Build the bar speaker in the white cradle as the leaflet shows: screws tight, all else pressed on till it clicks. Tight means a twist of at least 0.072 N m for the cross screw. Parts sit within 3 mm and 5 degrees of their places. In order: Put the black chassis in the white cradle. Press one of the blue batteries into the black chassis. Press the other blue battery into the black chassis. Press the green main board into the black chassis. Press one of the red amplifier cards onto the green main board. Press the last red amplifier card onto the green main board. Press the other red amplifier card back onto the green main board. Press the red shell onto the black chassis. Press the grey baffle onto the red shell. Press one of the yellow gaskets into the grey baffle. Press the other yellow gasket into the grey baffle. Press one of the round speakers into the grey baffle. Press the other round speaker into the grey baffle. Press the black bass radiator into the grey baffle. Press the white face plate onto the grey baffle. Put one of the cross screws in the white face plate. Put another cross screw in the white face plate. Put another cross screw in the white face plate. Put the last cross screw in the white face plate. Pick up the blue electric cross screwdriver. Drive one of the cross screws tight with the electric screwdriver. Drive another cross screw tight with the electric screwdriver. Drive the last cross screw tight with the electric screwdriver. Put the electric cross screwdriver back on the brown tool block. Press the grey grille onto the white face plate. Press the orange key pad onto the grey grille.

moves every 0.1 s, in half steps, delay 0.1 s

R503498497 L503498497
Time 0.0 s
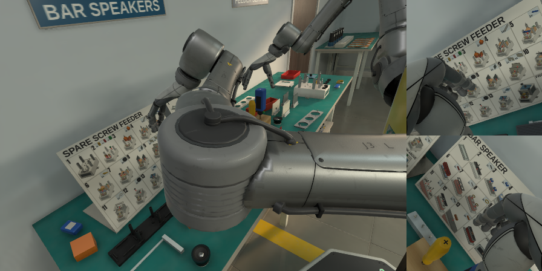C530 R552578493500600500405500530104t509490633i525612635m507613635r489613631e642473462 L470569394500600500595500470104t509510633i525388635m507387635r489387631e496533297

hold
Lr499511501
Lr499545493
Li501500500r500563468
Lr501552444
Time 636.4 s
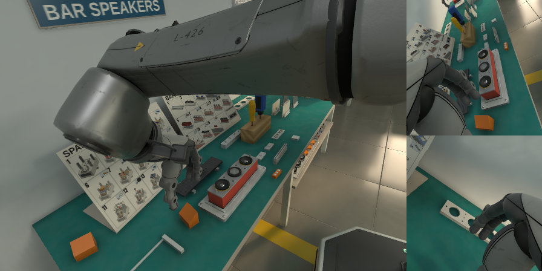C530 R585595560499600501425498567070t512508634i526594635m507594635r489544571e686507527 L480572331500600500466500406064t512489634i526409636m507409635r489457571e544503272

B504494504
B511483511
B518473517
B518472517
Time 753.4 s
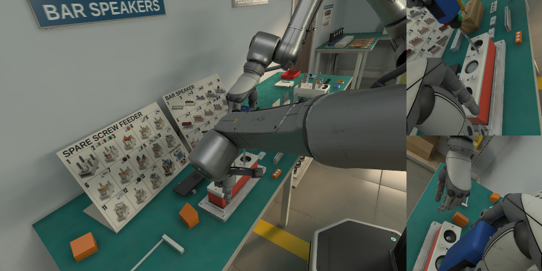C530 R521577406500600500421500439036t514525634i526576636m507577635r489547560e601469449 L503610363500600500487501401007t516466635i517433635m507453580r489457571e547517281

Rt503539485
Rt503539485
Rt503539485
Rt503539485
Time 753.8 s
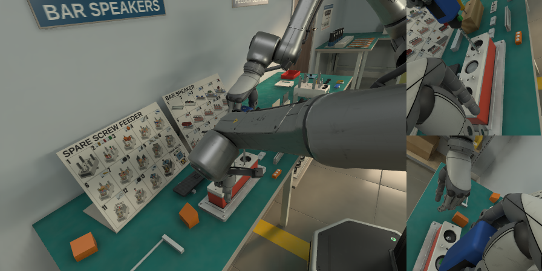C530 R521577406500600500421500439036t514525634i526576636m507577635r489547560e601469449 L503610363500600500487501401007t516466635i517433635m507453580r489457571e547517281

Rt503539485
Rt503539485
Rt503539485
Rt503539485
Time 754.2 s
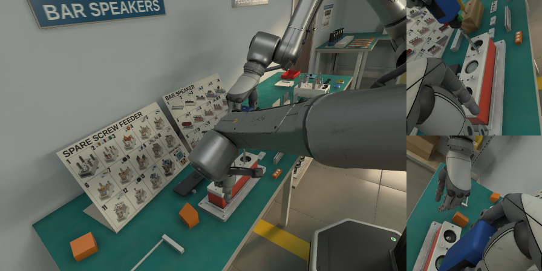C530 R521577406500600500421500439036t514525634i526576636m507577635r489547560e601469449 L503610363500600500487501401007t516466635i517433635m507453580r489457571e547517281

Rt503539485
Rt503539485
Rt503539485
Rt503539485
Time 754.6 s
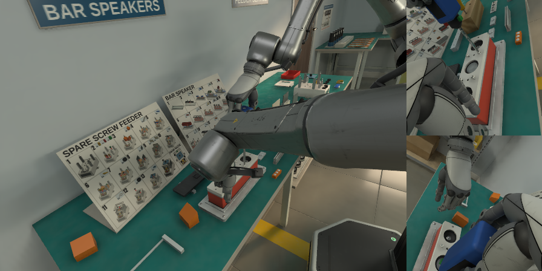C530 R521577406500600500421500439036t514525634i526576636m507577635r489547560e601469449 L503610363500600500487501401007t516466635i517433635m507453580r489457571e547517281

Rt503539485
Rt503539485
Rt503539485
Rt503540485
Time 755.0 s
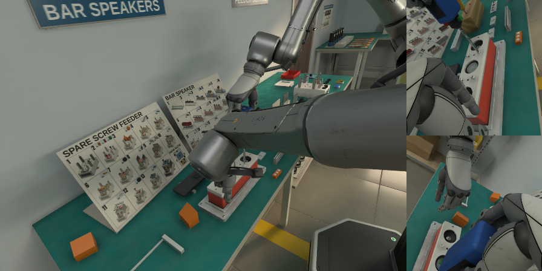C530 R521577406500600500421500439036t514525634i526576636m507577635r489547560e601469449 L503610363500600500487501401007t516466635i517433635m507453580r489457571e547517281

Rt503540485
Rt503539485
Rt503539485
Rt503540485
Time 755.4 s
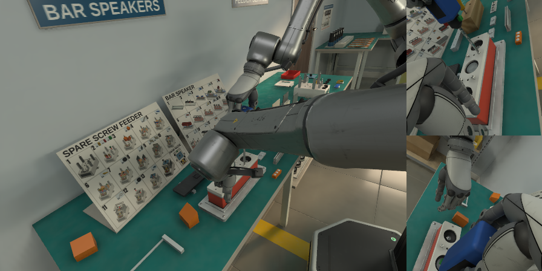C530 R521577406500600500421500439036t514525634i526576636m507577635r489547560e601469449 L503610363500600500487501401007t516466635i517433635m507453580r489457571e547517281

Rt503540485m499481493
Rt503540485
Rt503539485
Rt503539485
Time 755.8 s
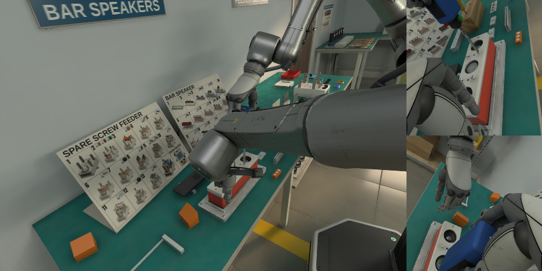C530 R521577406500600500421500439036t514525634i526576636m507577635r489547560e601469449 L503610363500600500487501401007t516466635i517433635m507453580r489457571e547517281

Rt503539485
Rt503540485
Rt503540485
Rt503539485
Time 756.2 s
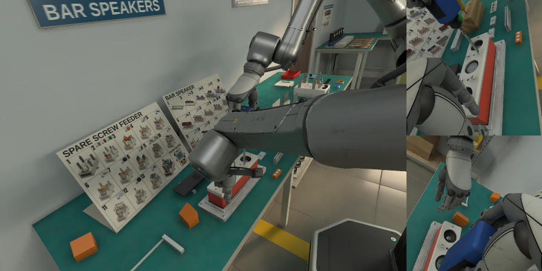C530 R521577406500600500421500439036t514525634i526576636m507577635r489547560e601469449 L503610363500600500487501401007t516466635i517433635m507453580r489457571e547517281

Rt503539485
Rt503540485
Rt503540485
Rt503540485
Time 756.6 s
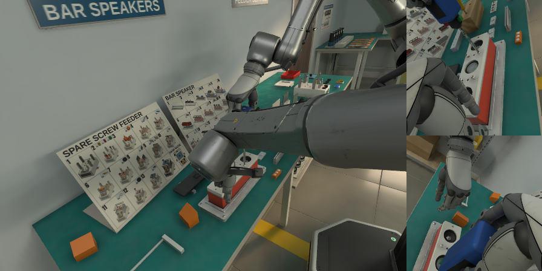C530 R521577406500600500421500439036t514525634i526576636m507577635r489547560e601469449 L503610363500600500487501401007t516466635i517433635m507453580r489457571e547517281

Rt503539485
Rt503539485
Rt503540485
Rt503540485
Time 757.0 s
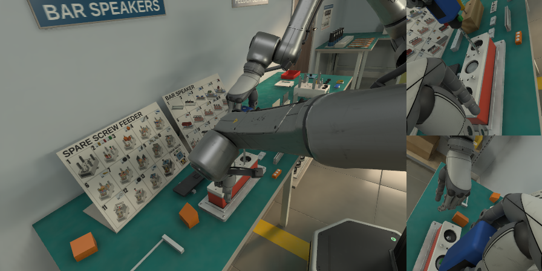C530 R521577406500600500421500439036t514525634i526576636m507577635r489547560e601469449 L503610363500600500487501401007t516466635i517433635m507453580r489457571e547517281

Rt503540485
Rt503539485
Rt503539485
Rt503540485
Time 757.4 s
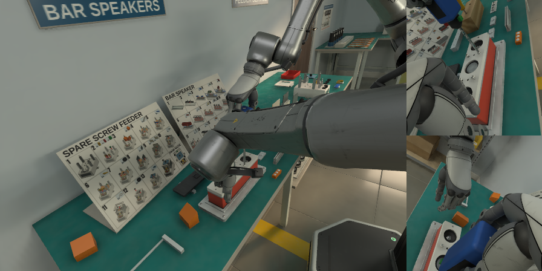C530 R521577406500600500421500439036t514525634i526576636m507577635r489547560e601469449 L503610363500600500487501401007t516466635i517433635m507453580r489457571e547517281

Rt503540485
Rt503540485
Rt503540485
Rt503540485
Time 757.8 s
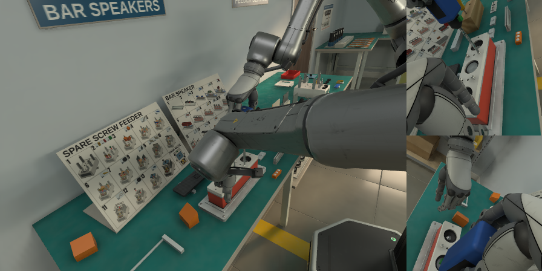C530 R521577406500600500421500439036t514525634i526576636m507577635r489547560e601469449 L503610363500600500487501401007t516466635i517433635m507453580r489457571e547517281

Rt503540484
Rt503540484
Rt503539485
Rt503539485
